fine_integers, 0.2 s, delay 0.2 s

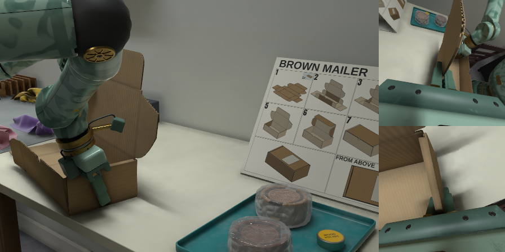R 459 -73 801, 32 4 -95, 15 -99 0, 9. L 528 162 984, 5 -86 -50, -98 -14 15, 3. Base. Camera 220 -890 1196, 46 84 -28, 88 -47 0
45927,-7282,80117,-30717,-2286,-5063,936,52829,16173,98405,17391,-13789,8540,273,0,0,0

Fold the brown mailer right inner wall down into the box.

45955,-7261,78767,-30791,-2467,-5239,2441,53001,16042,98343,17448,-13718,8543,0,1,-6,0
